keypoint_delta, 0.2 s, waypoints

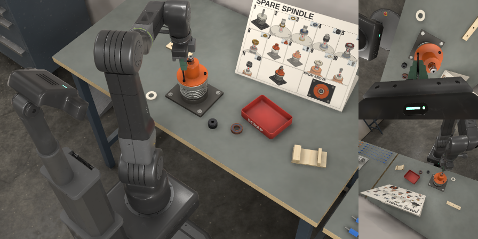R -83 1150 1143, 0 100 0, 15 0 99, 4. Base. Camera 1349, -7 78 62, 100 9 0

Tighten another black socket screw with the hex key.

R498500504518500510482500490 B500500500
